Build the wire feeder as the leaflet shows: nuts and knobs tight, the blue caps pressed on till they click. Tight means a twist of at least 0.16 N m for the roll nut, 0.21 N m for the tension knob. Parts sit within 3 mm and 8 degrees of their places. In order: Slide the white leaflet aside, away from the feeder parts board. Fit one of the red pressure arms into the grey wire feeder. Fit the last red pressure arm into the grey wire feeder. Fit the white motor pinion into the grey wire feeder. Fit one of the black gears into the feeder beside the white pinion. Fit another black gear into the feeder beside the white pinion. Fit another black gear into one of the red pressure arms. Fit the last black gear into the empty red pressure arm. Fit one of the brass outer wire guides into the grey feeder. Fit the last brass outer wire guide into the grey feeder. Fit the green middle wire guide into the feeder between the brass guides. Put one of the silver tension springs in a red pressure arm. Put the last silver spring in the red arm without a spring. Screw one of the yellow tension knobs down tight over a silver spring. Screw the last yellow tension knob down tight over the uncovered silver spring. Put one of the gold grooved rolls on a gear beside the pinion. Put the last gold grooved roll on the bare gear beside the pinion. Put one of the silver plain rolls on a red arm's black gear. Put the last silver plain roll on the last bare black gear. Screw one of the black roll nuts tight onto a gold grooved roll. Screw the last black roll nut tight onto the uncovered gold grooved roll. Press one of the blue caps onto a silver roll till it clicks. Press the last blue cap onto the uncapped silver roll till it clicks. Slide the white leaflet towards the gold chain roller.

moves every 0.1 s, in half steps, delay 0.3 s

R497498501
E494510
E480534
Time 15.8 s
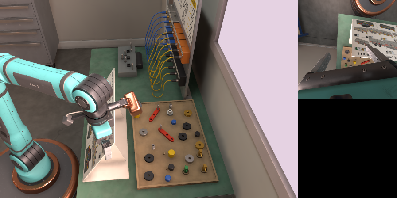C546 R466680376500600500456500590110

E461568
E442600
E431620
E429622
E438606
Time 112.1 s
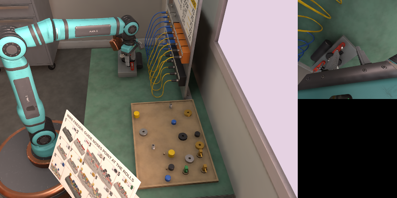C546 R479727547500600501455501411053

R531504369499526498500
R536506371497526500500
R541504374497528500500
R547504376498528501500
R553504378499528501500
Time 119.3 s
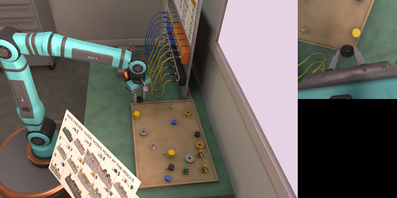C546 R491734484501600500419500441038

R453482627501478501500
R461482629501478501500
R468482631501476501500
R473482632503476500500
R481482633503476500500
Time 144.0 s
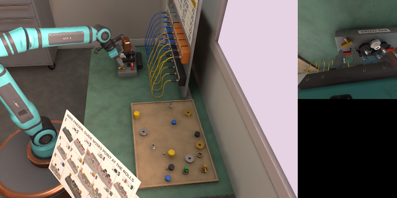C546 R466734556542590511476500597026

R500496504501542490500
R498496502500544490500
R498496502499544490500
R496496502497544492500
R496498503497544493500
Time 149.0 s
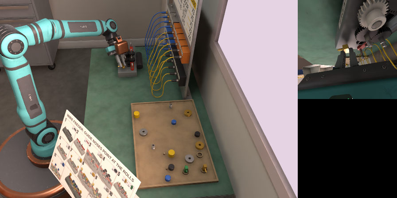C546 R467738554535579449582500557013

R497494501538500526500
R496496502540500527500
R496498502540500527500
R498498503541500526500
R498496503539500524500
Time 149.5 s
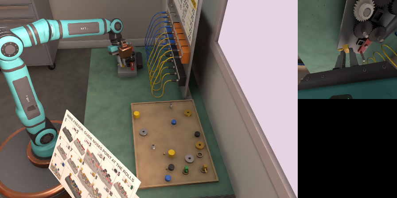C546 R467738555518595474582500557013

R496496502538502526500
R496496502540500527500
R496498502540500527500
R497496501540500527500
R497496501538500526500
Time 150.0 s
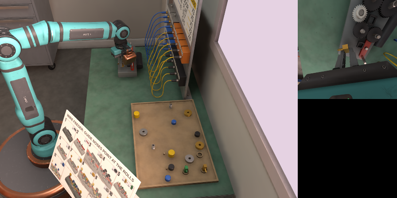C546 R466738556498600503582500557013

R497496501538500526500
R498498503538500526500
R498500503540500527500
R496500502538500526500
R496500502535500524500
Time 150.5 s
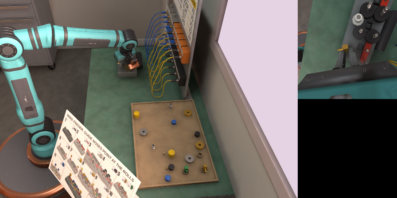C546 R466737556478592532582500557013

R496500502528500519500
R496500502521500515500
R496500502515500510500
hold
hold
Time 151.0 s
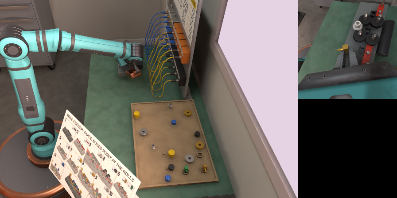C546 R466738557462574555582500557013

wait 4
R497500501
hold
hold
hold
R498504499
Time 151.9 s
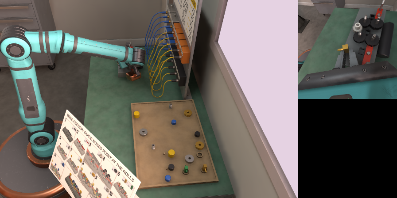C546 R465738557459569560582500557013

R498510499
R498514499
R497512501
hold
R499500502500500500511
R500498500
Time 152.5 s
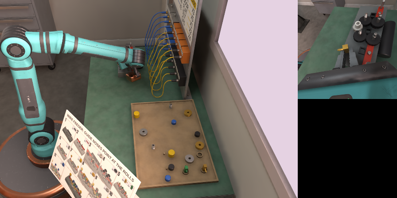C546 R465740557459569560582500557013

hold
R498498499
hold
hold
R502492494
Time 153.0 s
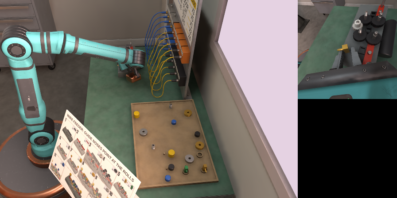C546 R465741557459569560582500557024

R506486487
R513474477
R516462472
R515436474
R511410481
R505394489
R501396496
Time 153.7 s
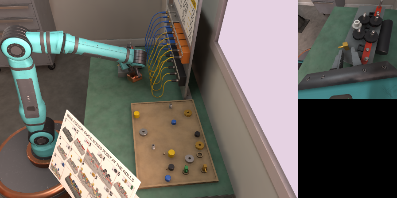C546 R467738554459569560582500557024

R498414499
R497436501500498500500
R494462501497490498500
R494478501493482495500
R492486501490472490500
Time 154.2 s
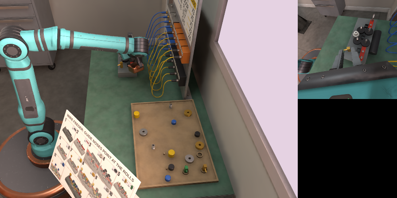C546 R469718552459569560583500556024

R492488501488466489500
R489490501486462486500
R490494502487460485500
R490496504486458483500
R490498503489458483500
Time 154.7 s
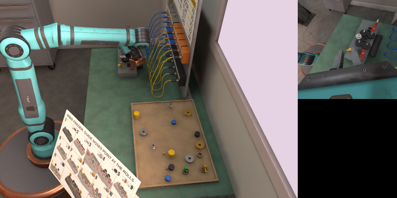C546 R468712552454574549573500568024

R492500503490458483500
R492500503491460482500
R492500502491460480500
R493500503492460479500
R494500502494458479500
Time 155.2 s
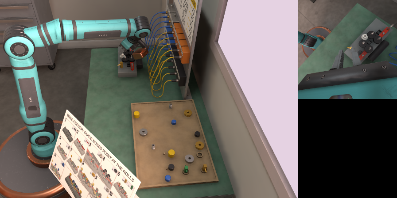C546 R467712553452584527549500587024

R497500503495458479500
R495500503496458478500
R495500505498460478500
R497500506499460480500
R498500506501460480500
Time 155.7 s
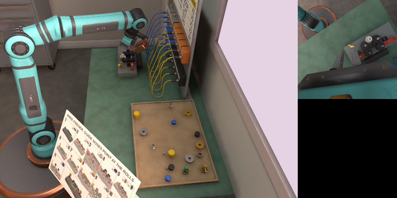C546 R466712553461592508519500598024

R498500506502458478500
R496500508503458478500
R495500507505460478500
R496502509506460479500
R497504510507460479500
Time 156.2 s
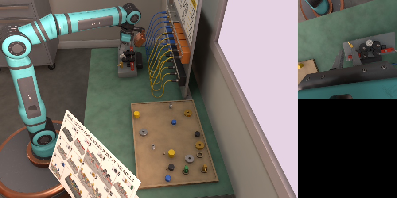C546 R466713555475597497488500599024

R497506510509460480500
R499508508509466482500
R499512506509470486500
R498514504507480490500
R496524502504486493500
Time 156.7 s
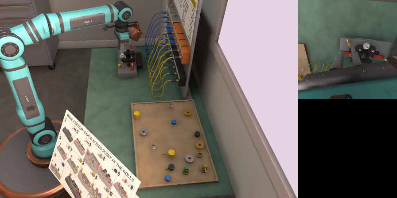C546 R465714557492600496457500590024

R497542501
R497558501
R498562499
R498552499
R498538499
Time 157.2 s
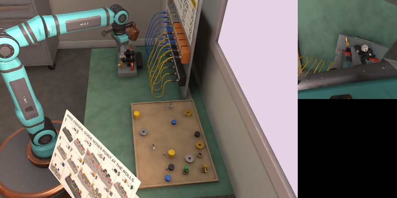C546 R465719558500600500444500583024

R498526499
R498514499
hold
hold
hold
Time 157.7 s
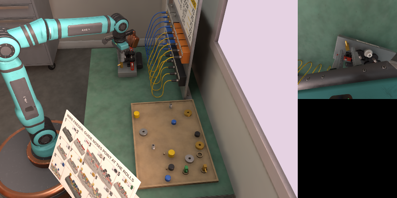C546 R465730558500600500444500583024

hold
R498510499
R498520499
R498528499
R498526499
R498522499
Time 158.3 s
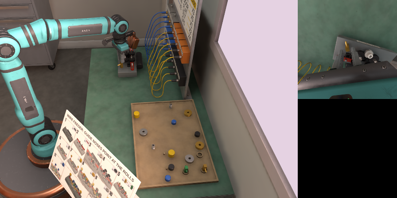C546 R465732558500600500444500583024

R498516499
R498510499
hold
hold
R498498499500500500476
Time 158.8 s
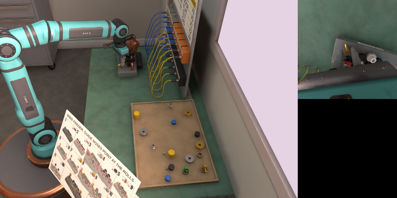C546 R465737558500600500444500583024

hold
hold
hold
hold
hold
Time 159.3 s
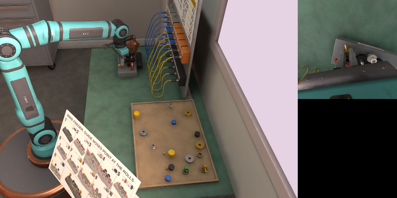C546 R465738558500600500444500583011

R498484499
R498468499
R498446499
R499434502
R501436513500494500500
R504448529500486500500
R508464542500474500500
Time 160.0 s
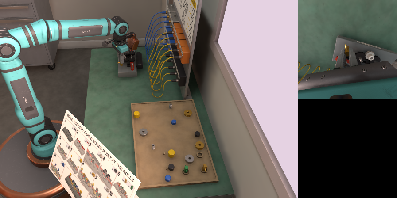C546 R465732558500600500444500583011

R509476549500464500500
R507486552502458501500
R507490555501456501500
R509496555501456501500
R508496556502456499500
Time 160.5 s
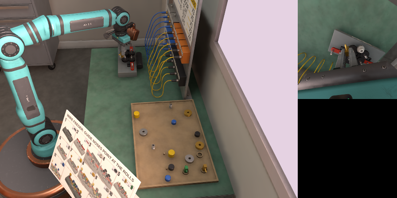C546 R466723566500600500431500572011

R509498556502456499500
R509496556502456499500
R508496557500456500500
R508498556500456500500
R508500555500456500500
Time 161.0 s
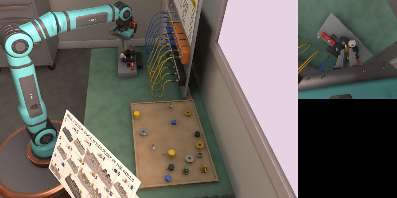C546 R468722578500600500411500545011

R508502554500456500500
R510504551502458500500
R510508549502460500500
R508518543502468500500
R505528538500478500500
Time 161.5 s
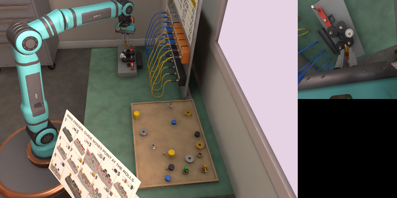C546 R471723591500600499401500512011

R503536524500488500500
R501534512
R500522502
hold
hold
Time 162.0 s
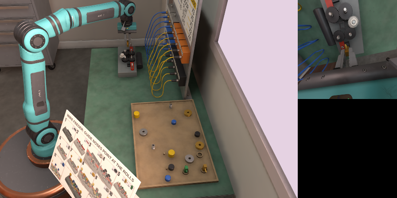C546 R472729600500600500400500493011

hold
hold
hold
hold
R500496496
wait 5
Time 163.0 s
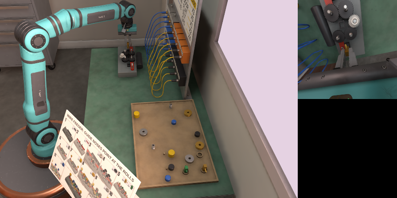C546 R472731600500600500400500492011

hold
R498510498500496500500
R498520498500492500500
R498526498
R498524498
R496520498
R498518498
R498510498
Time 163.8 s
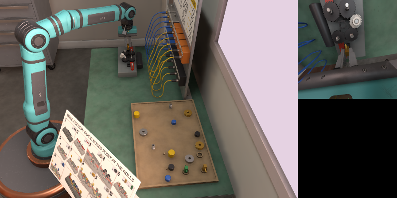C546 R472735600500600500401500489011

hold
hold
hold
R498498498500500500510
R498498498500500500508
hold
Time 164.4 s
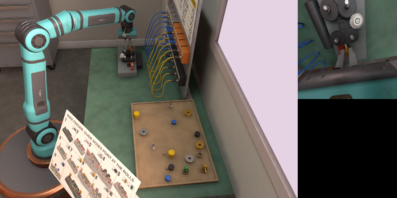C546 R472738600500600500401500489011

hold
R500486498
R500468498
R499450488
R499440472
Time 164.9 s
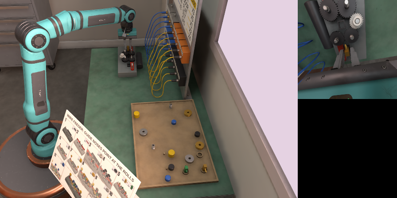C546 R472738600500600500401500489019

R501446440500500500505
R505460404
R509478378
R511492364
R513500363
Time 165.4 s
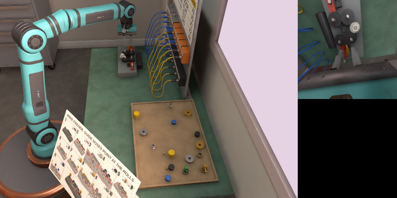C546 R472728594500600500401500489024

R515502363500500500500
R519502363
R521502364
R525502362
R527504362
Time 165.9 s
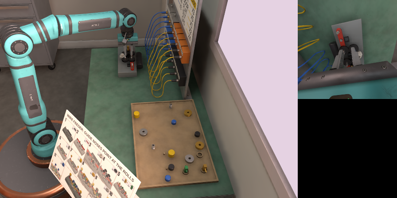C546 R475727565500600501401500489024

R529502364
R531504365
R535504367
R539504368
R541502368
